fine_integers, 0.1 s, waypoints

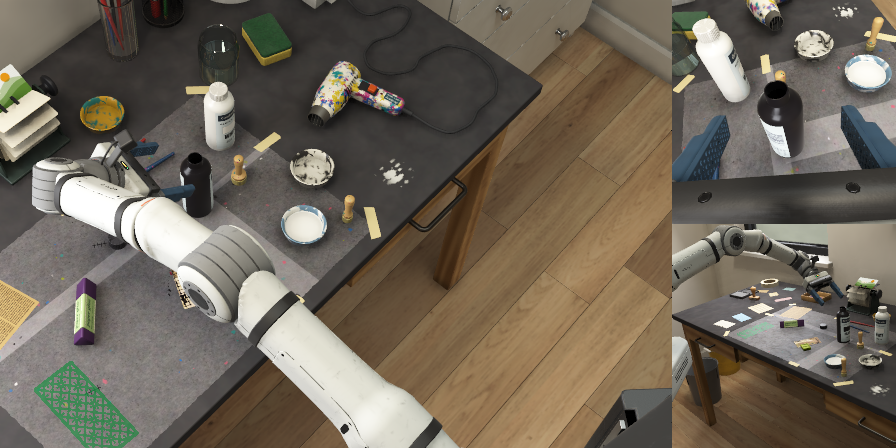R 429 -624 930, -67 -50 -55, -58 81 -3, 90. Camera 326 415 2415, -9 -53 -84, -100 7 6
42856,-62369,92965,6474,-20852,3922,9000

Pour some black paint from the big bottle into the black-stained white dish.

42394,-63339,90965,6928,-19721,4327,9000
